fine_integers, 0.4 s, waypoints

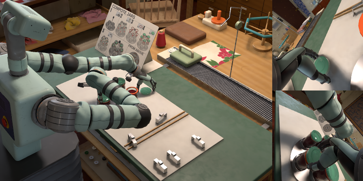R 415 55 118, 0 0 -100, 82 58 0, 52, tips 13 7 104, 17 72 105, 3 72 105. L 682 68 23, 0 0 -100, -87 50 0, 72, tips 13 3 104, 18 -82 105, 3 -81 105. Base. Camera -345 -1130 1195, 50 63 -60, 77 -63 -1
41490,5526,11848,14445,27880,13,5201,1302,734,10444,1731,7189,10487,287,7202,10496,68203,6756,2338,-15703,27183,18,7170,1307,258,10447,1754,-8197,10538,323,-8148,10527,0,0,0

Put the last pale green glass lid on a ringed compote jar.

41484,5512,12217,14443,27879,24,5564,1310,515,10454,1760,7444,10500,307,7455,10508,68328,6696,2020,-15700,27183,27,5410,1318,-351,10461,1848,-7628,10551,326,-7521,10532,17,-20,3
